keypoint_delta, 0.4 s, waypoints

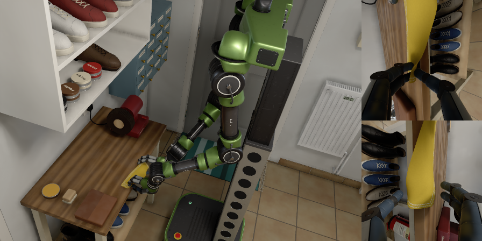R -46 1364 1194, -90 44 9, -43 -90 5, 76, tips 0 -47 146, 12 46 147, -12 46 147. L -85 1353 1049, -66 64 39, 55 77 -33, 0, tips 0 -7 141, 12 -24 146, -12 -22 146. Camera 1358, 7 65 76, 99 -11 0

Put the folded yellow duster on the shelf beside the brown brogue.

R496498501498495501502504500t500504500i500496500m500496500 L500500500t500496498i500506498m500507498
